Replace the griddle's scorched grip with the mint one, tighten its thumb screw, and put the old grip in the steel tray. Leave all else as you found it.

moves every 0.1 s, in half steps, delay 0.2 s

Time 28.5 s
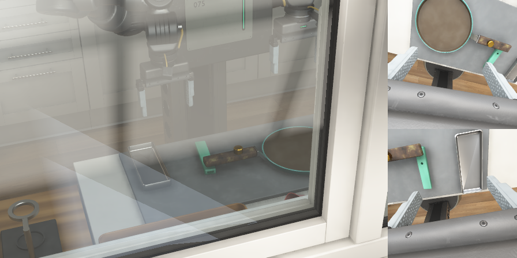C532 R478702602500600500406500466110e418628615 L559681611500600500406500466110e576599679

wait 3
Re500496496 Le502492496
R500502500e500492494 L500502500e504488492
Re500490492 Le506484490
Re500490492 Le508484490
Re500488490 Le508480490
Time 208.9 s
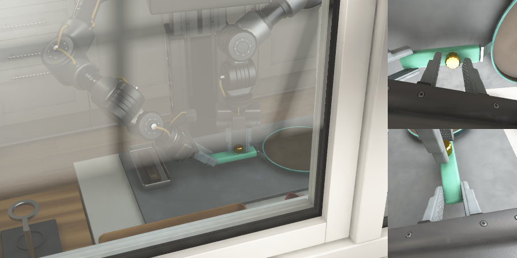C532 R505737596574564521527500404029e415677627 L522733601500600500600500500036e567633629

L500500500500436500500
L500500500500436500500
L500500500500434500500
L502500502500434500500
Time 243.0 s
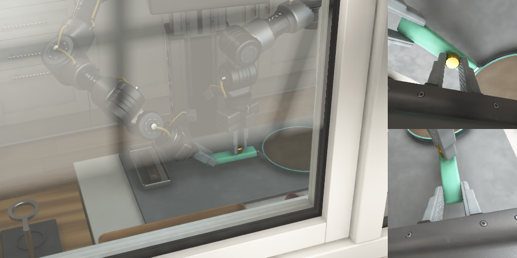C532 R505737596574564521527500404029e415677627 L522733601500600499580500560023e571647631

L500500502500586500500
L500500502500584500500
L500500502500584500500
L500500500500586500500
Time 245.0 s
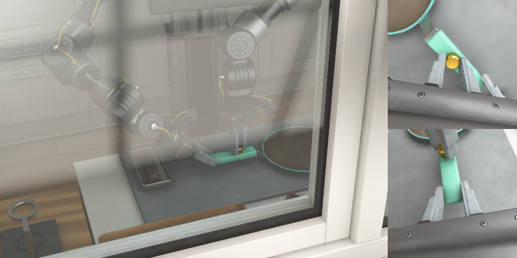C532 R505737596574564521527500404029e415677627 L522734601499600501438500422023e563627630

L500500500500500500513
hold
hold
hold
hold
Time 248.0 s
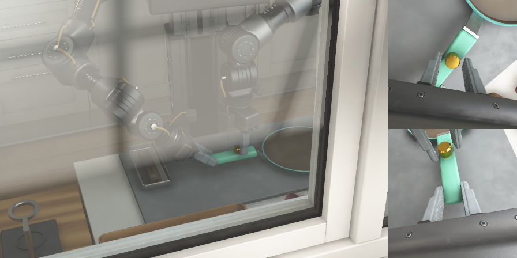C532 R505737596574564521527500404029e415677627 L522734601499600500563501423036e569638630

L500500502500434498500
L498500500500434500500
L500500500498434500500
L500500500498434500500
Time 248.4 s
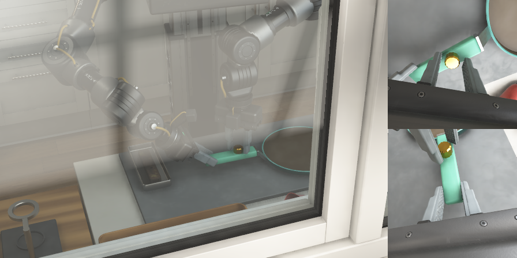C532 R505737596574564521527500404029e415677627 L522734601499600499591500460036e570641630

L500500502500434500500
L500498500500434500500
L500500500500434500500
L500500500500434500500
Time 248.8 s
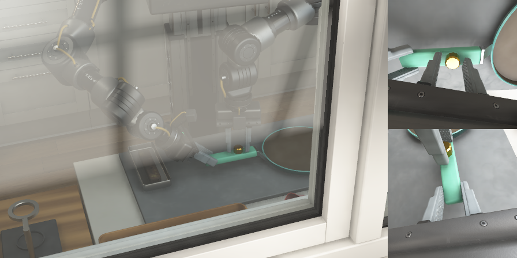C532 R505737596574564521527500404029e415677627 L522734601500600498600501505036e571645630

L502500500500434500500
L502500502500436500500
L500500502500434500500
L500500502500444500500
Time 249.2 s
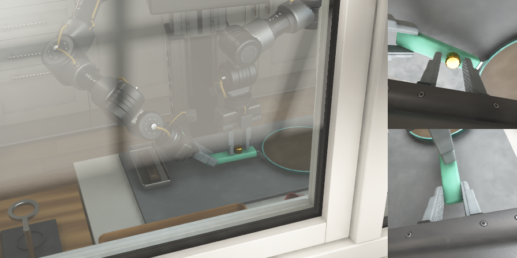C532 R505737596574564521527500404029e415677627 L522733601500600498587501549036e571648631

L500498500500468500500
hold
hold
L500500500
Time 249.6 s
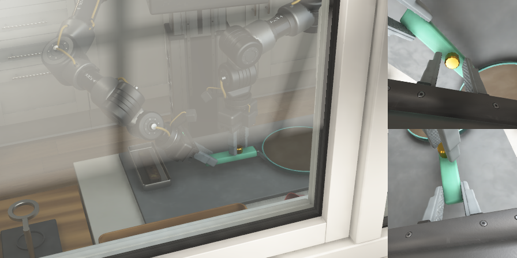C532 R505737596574564521527500404029e415677627 L522734601501600499563501577036e571650631

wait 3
L500500500500500500497
hold
hold
L500500502500500500497
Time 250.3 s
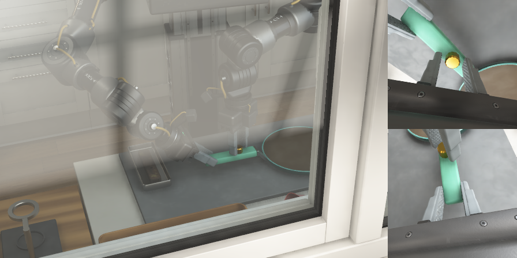C532 R505737596574564521527500404029e415677627 L522734601501600499563500578033e571650631

hold
L500500500500500500497
hold
L500498500500500500497
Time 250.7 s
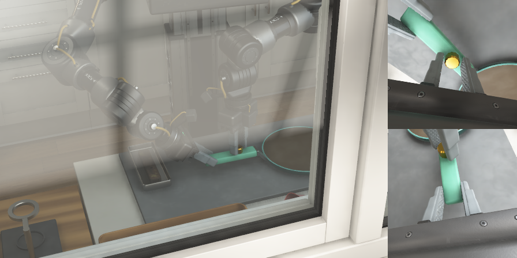C532 R505737596574564521527500404029e415677627 L522734601501600499563500578027e571650631

hold
L500500500500500500497
hold
L500500500500500500497
hold
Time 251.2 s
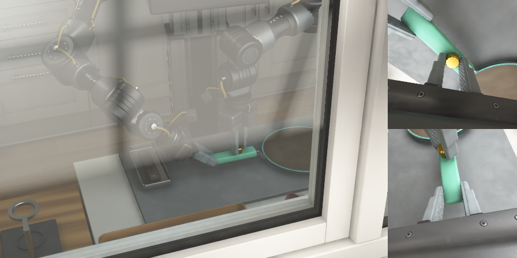C532 R505737596574564521527500404029e415677627 L522733601501600499563500578023e571650631

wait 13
L500500500500512500500
L500500500500542500500
L500500500500570500500
L500500500500584500500
L500500500500586500500
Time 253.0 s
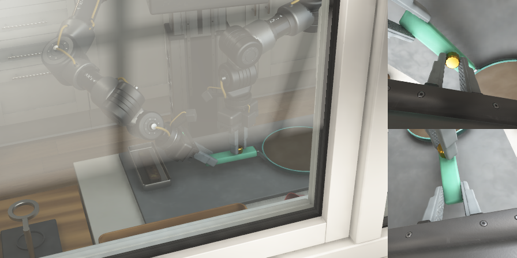C532 R505737596574564521527500404029e415677627 L522733601501600499572500570023e571649631

L500500500500586500500
L500500500500586500500
L500500502500586500500
L500500502500586500500
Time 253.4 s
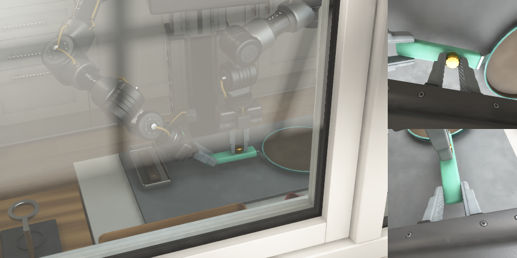C532 R505737596574564521527500404029e415677627 L522733601500600499598500518023e571646631

L500500502500586500500
L500500500500586500500
L500500500500586500500
L500500500500584500500
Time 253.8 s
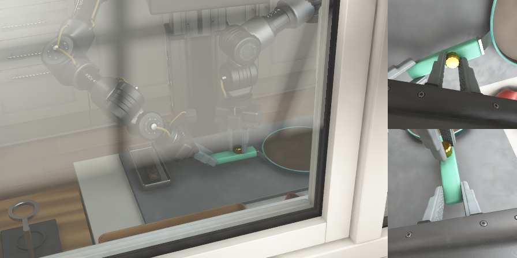C532 R505737596574564521527500404029e415677627 L522734601499600499591500459023e571642630

L500500500500584500500
L500500502500586500500
L500500502500586500500
L500500502500584500500
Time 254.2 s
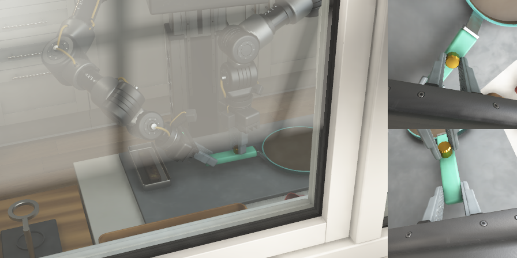C532 R505737596574564521527500404029e415677627 L522734601499600500553501415023e570638630

L500500500500586500500
L500500500500586500500
L500500500500586500500
L500500500500586500500
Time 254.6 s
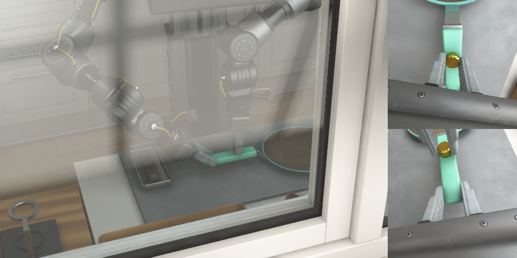C532 R505737596574564521527500404029e415677627 L522734601499600501496501400023e568634629

L500500500500574500500
L500500500500544500500
hold
hold
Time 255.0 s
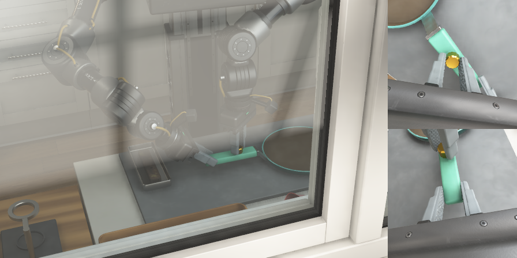C532 R505737596574564521527500404029e415677627 L522734601499600501442501419023e565629629

L500500500500498500513e504508499
hold
hold
hold
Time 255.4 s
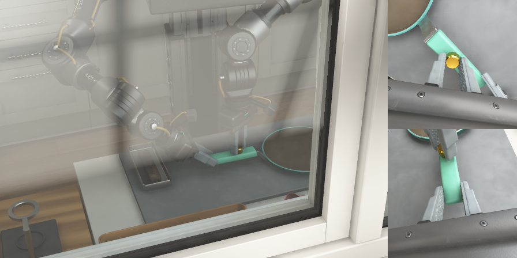C532 R505737596573565521527500404029e415677627 L522734601499600501437501423023e565629629

hold
hold
hold
hold
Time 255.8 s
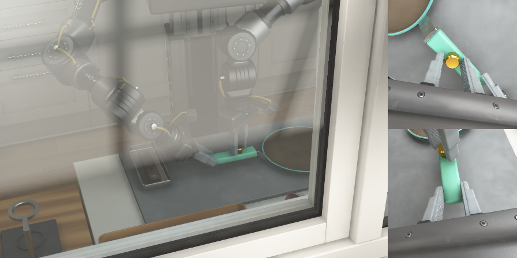C532 R505737596574564521527500404029e415677627 L522734601499600501437501422036e565630629

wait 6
L500500502500500500497
hold
hold
L500498500500500500497
hold
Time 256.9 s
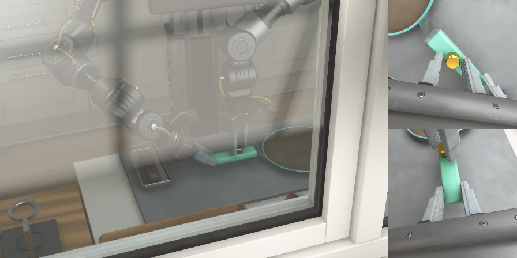C532 R505737596574564521527500404029e415677627 L522734601499600501437501422033e565630629

L500498500498500500497
hold
L500500500500500500497
hold
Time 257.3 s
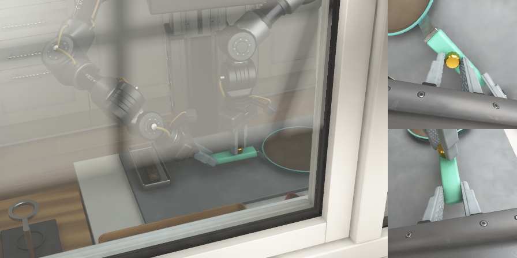C532 R505737596574564521527500404029e415677627 L522734601499600501437500422027e565630629

L500500502500500500497
hold
L500500500500500500497
hold
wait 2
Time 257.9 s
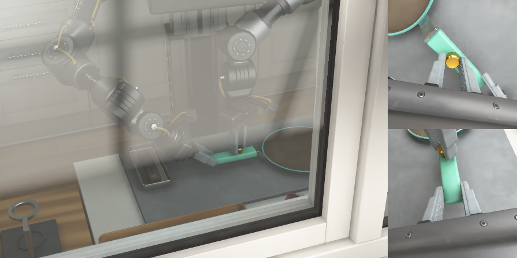C532 R505737596574564521527500404029e415677627 L522734601499600501437500422023e565630629

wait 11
L500500500500500500513
hold
hold
hold
hold
hold
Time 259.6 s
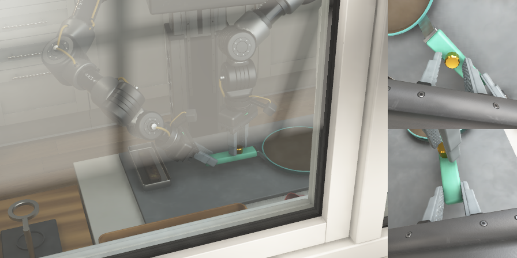C532 R505737596574564521527500404029e415677627 L522734601499600501437500422036e565630629

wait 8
L500500502500490500500
L500500502500466500500
L500500500500446500500
L500498500500436500500
L502498500500434498500
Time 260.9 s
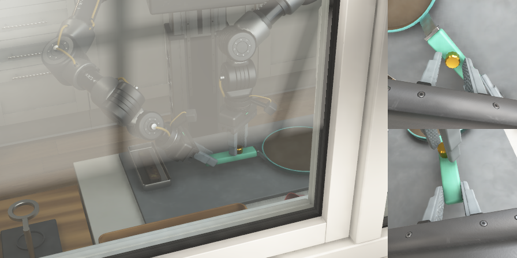C532 R505737596574564521527500404029e415677627 L522734601499600501445500417036e565630629

L500500502500434498500
L500500502500434500500
L500500500500434500500
L502500500502434500500
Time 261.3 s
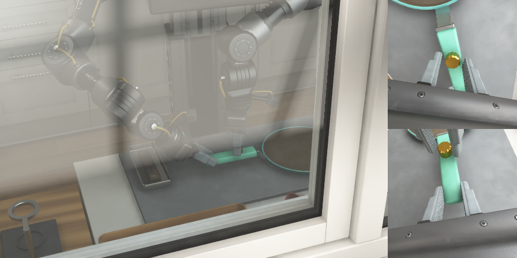C532 R505737596574564521527500404029e415677627 L522734601499600501488501401036e567634629

L500500500502436500500
L500498500500434498500
L500500502500434498500
L500500500500434500500
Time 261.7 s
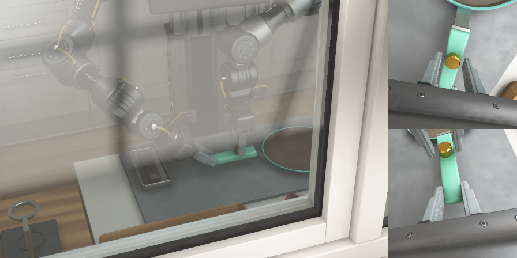C532 R505737596574564521527500404029e415677627 L522734601499600501539502408036e569638630

L500500500500434500500
L500500500500434498500
L498500502500434498500
L498500502500434500500
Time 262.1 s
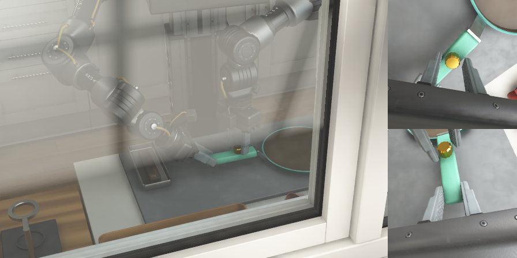C532 R505737596574564521527500404029e415677627 L522734601499600501572501431036e570641630

L500500502500434500500
L502498500502434500500
L500500500500434500500
L498500500500434498500
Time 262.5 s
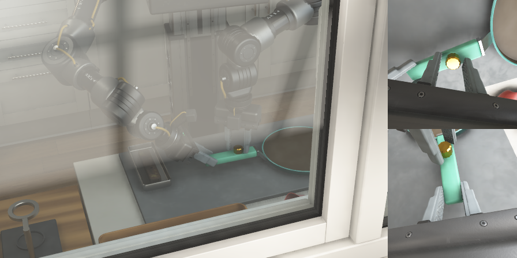C532 R505737596574564521527500404029e415677627 L522734601499600501596501471036e570644630

L500500500500434498500
L500498500502434500500
L500500502500434500500
L500500502500434500500
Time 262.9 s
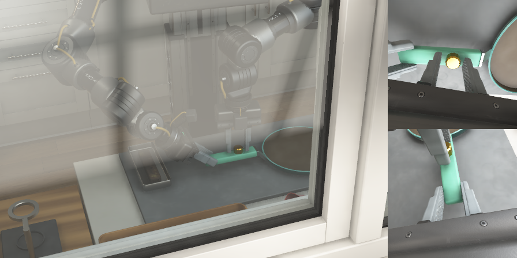C532 R505737596574564521527500404029e415677627 L522733601500600501599500517036e570647631

L500500500500434500500
L502500500502434498500
L502500500502446498500
L500500500500468500500
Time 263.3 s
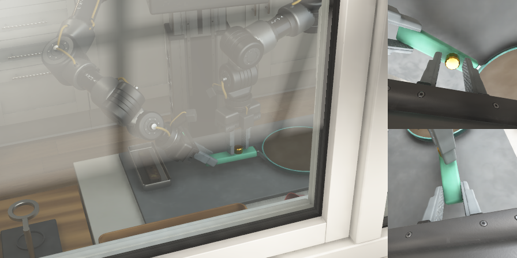C532 R505737596574564521527500404029e415677627 L522734601499600501580500559036e571650632

hold
hold
hold
L498498502
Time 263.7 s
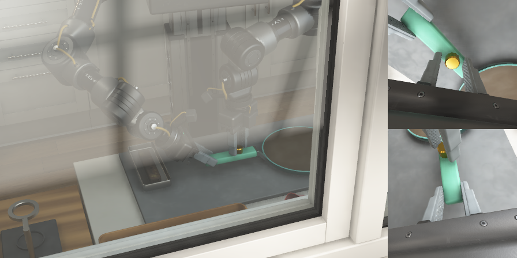C532 R505737596574564521527500404029e415677627 L522734601499600501563499578036e571652632

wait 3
L500500500500500500497
hold
hold
L500500500500500500497
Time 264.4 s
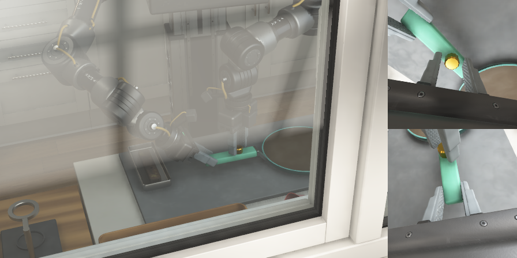C532 R505737596574564521527500404029e415677627 L522734601499600501563499578036e570652632

L500500500500500500497
L500500502500500500497
L500500502500500500497
L500500500500500500497
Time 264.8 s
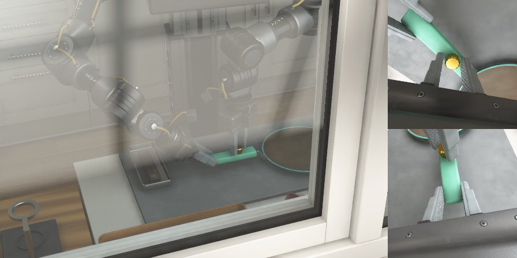C532 R505737596574564521527500404029e415677627 L522734601500600501563499578030e570652632

L500498500500500500497
L500498500500500500497
L500498500500500500497
hold
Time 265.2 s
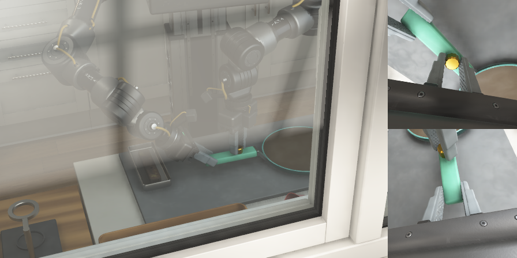C532 R505737596574564521527500404029e415677627 L522734601500600501563499578024e570652632

L500498502500500500497
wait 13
L500498500500504500500
L500500500500516500500
L500500500500528500500
L500500500500532500500
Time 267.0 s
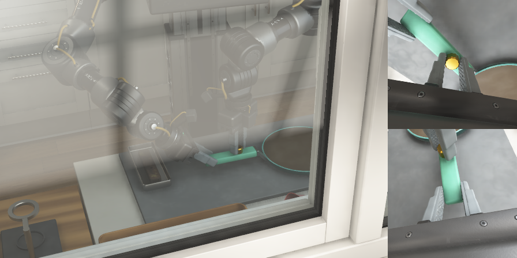C532 R505737596574564521527500404029e415677627 L522734601500600501565499576023e570652632

L500500500498532500500
L500498500498534500500
L500498500500534500500
L500500500500534500500
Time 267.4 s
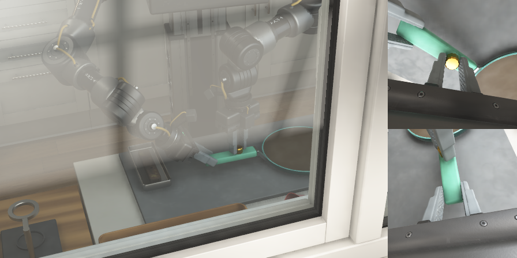C532 R505737596574564521527500404029e415677627 L522734601500600501582500558023e570650632

L500498502500532500500
L500498502500534500500
L500500500500532502500
L500500500500532502500
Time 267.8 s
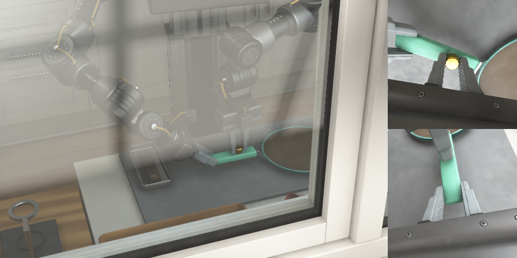C532 R505737596574564521527500404029e415677627 L522734601500600501592500540023e570649631

L500498500500532500500
L500498500498534500500
L500498500498534500500
L500498500500534500500
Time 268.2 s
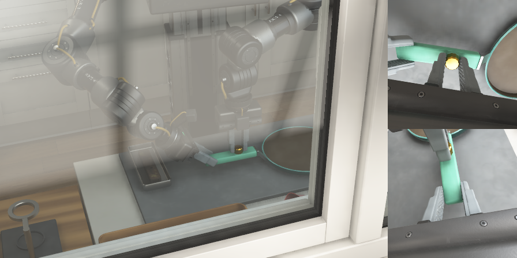C532 R505737596574564521528500404029e415677627 L522734601500600501598500518023e570648631

L500500500500532502500
L500500500500532502500
L500498500500528500500
L500498500500516500500
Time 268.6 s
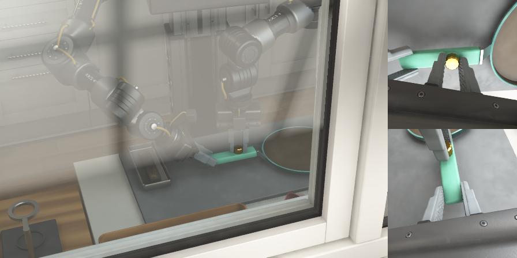C532 R505737596574565521527500404029e415677627 L522734601499600501600501495023e570647631

hold
hold
L498500502498512500500
L500500500498540500500
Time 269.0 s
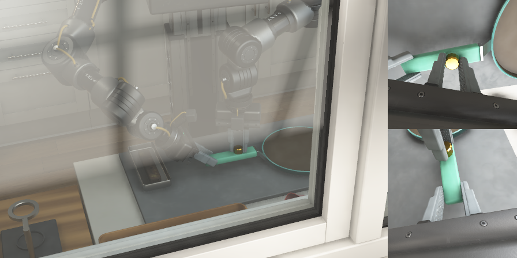C532 R505737596574564521527500404029e415677627 L522734601500600501599500485023e570646631

L500500500500564502500
L500500500500576502500
L500500500500578502500
L500498500498578502500
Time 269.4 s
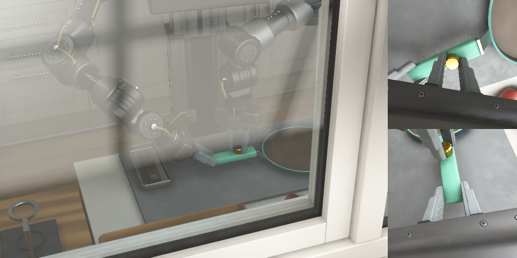C532 R505737596574565521527500404029e415677627 L522734601500600501590501456023e570644630

L498498500498576502500
L498498500500576500500
L498498500500576500500
L500498500498578502500
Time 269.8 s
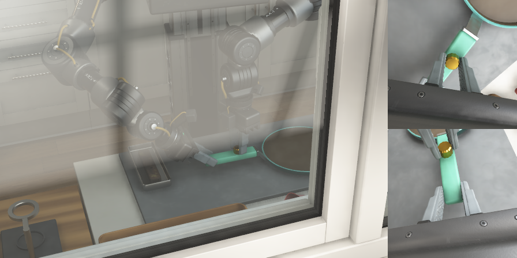C532 R505737596574564521527500404029e415677627 L522734601499600501554501416023e570641630

L500498500498578502500
L500498498500576502500
L500498500500578500500
L500498500500578500500
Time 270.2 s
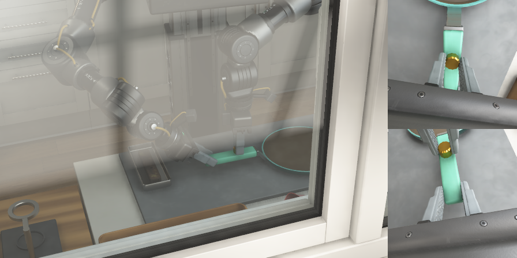C532 R505737596574564521528500404029e415677627 L522734601499600501503501400023e569637630

L500498502500578502500
L500498500500576502500
L500500500498576502500
L500500500498578500500
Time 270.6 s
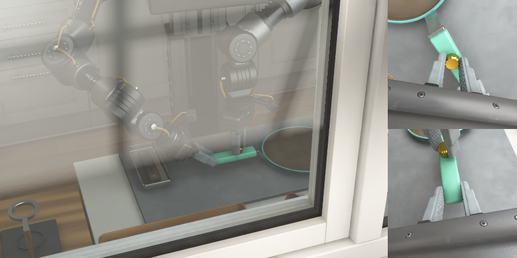C532 R505737596574564521528500404029e415677627 L522734601499600501450501413023e567633629

L500498500500566500500
L500498502500538500500
hold
hold
